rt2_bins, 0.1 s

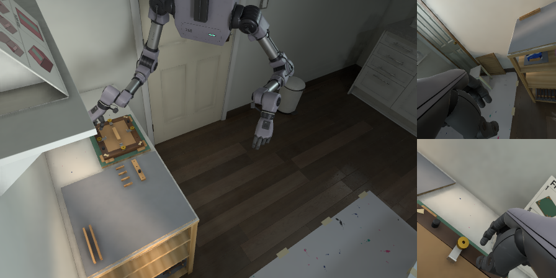R 492 -442 91, 5 -4 -100, 77 -64 7, 9, tips 14 30 125, 22 64 125, 5 43 74, -11 40 66, -27 37 60. L 401 399 201, 0 -1 -100, -100 1 0, 34, tips 15 -23 124, 23 -71 125, 5 -71 125, -11 -40 66, -27 -38 60. Base. Camera 1311 330 1142, -67 -13 -73, -27 96 8

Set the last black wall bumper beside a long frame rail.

0 128 128 128 128 128 128 230 128 128 128 128 128 128 128 128 128 128 128 128 128 128 128 128 128 128 128 128 128 165 128 128 128 128 128 128 128 128 128 128 128 128 128 128 128 132 143 137
